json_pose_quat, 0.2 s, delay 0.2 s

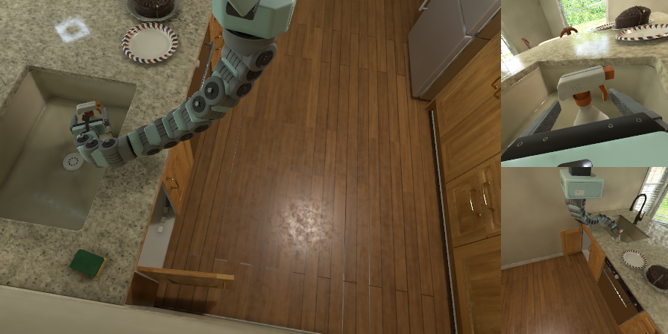R 220 -625 907, -74 -51 -44, -56 83 0, 109. Base. Camera 806 131 2074, -42 -4 -91, -25 96 8
{"arm": {"position": [0.220, -0.625, 0.907], "rotation": [0.507, 0.249, -0.810, 0.159], "gripper": 0.109}, "base": [0.000, 0.000, 0.000]}

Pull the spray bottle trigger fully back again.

{"arm": {"position": [0.231, -0.617, 0.909], "gripper": 0.110}}
